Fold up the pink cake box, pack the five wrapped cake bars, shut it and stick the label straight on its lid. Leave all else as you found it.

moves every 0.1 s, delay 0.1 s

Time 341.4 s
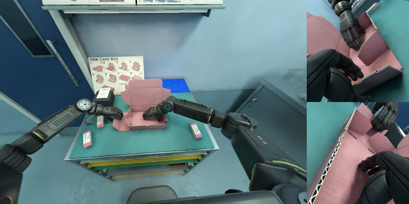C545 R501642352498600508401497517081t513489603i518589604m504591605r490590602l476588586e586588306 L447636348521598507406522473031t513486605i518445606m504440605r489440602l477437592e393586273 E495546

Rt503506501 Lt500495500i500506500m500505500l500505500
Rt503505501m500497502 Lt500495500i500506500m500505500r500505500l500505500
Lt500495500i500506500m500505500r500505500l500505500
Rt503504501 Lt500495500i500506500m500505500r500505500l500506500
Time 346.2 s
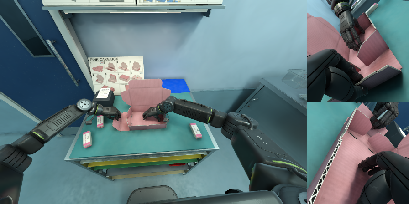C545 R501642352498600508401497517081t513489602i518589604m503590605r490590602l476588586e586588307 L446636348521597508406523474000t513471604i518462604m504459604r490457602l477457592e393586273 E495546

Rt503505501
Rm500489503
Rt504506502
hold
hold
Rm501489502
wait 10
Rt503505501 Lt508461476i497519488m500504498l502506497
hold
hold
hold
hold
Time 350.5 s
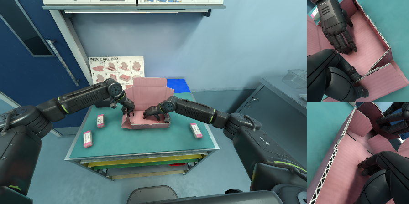C545 R501640352494599510402493517080t514491603i518589604m503580605r490590602l476588586e589588306 L464623349466593491410464474000t511474605i517465603m504462602r489459602l477456593e408568297 E495546

Rm504517501
Rm504517500
Rm504516499
Rm500500499 Lr502506497l500502499
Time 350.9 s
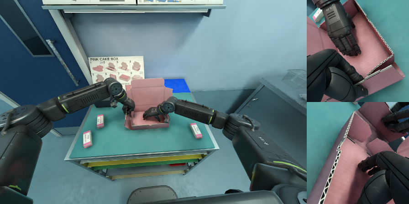C545 R501642351498600508402496517081t512487602i518589604m506596606r490590602l476588586e586588306 L465621349466594492410465474000t511473605i517465603m504462602r489459602l477458592e408567297 E495546

Rt501503501m499497500 L500499501500499500500
Rt502503501m499495500
Ri499499500m498493501
Rt502505502m498492502
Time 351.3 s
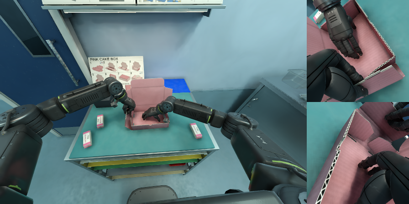C545 R501642351499600507402498517081t512487602i518590604m506597604r490590602l476588586e586588306 L465621349466594492410465474000t511473605i517465603m504461602r490459602l478458592e408567297 E495546

Rm498491502
Rt503506502m497489503
Rt503507502m497488503
Rm497487503
Rt504509503i501499501m498486504
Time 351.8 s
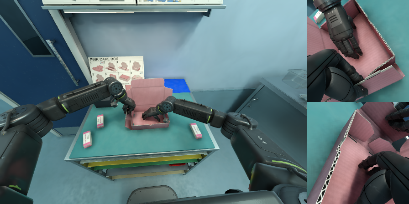C545 R501642351499600507401498516081t511486602i517589604m504596603r490590602l476588586e586588306 L465621349466594492410465474000t511473605i517465603m504461602r490459602l478458592e408567297 E495546

Rt504510503m498484503
Rt505511503i501499500m498483503
Rt505512504i501499500m497482504
Rt505513504m498482504
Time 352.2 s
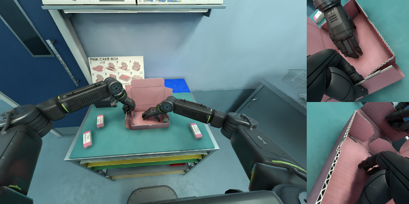C545 R501642351499600508401498516081t512486602i517589604m504595604r490590602l476588586e586588306 L465621349466594491410465474000t511473605i517465603m504461602r490459602l478458592e408567297 E495546

Ri501499500m498481503
Ri501498501m498480503 Li497519487r501505497
Rt505513504i501497501m498479503 L498501499501499496500
Ri500496501 L491506496504498487500
Ri500495501m499479502 L484510494506497480500
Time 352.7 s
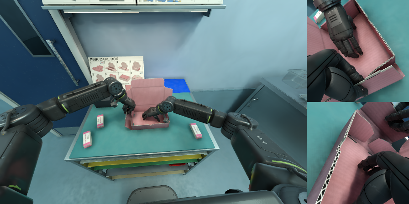C546 R501642351498600508401497516081t512488603i518587604m503593605r490590602l476588586e586588306 L465621349468595492409467473000t511473605i517465603m504461602r490459602l477458592e405568295 E495546

Ri500495501m500479502 L480512493506497479500
Rt505513503i500495501m500479502 L482510494505497483500i497518488r500504498
Ri499494502m500480502 L489507496503498489500
hold
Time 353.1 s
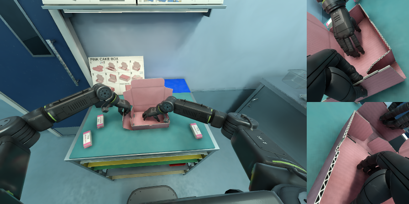C546 R501642351498600508401497516081t513488603i519585605m502590605r490590602l476588586e587588306 L460624348487599497406486470000t510473604i517465603m504461602r490459602l477457592e399572287 E495546

Rt504514504i498494502m500481502
Ri498494501 Lt509459475l502503499
Rm501482502
Rt504513503
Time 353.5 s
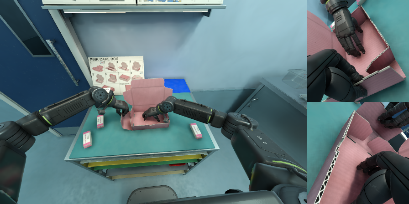C546 R501642351498600508401497516081t513489603i518584606m502589605r490590602l476588586e586588306 L459625348491600498405491469000t510473604i517465603m504461602r489458602l477456592e397573285 E495546

hold
Rm501483502
L500502497501500497500t506473489i498512493m500503498r501503499l501502499
L496505495503500490500t501495499i500502499m500501500r500501500l500501500
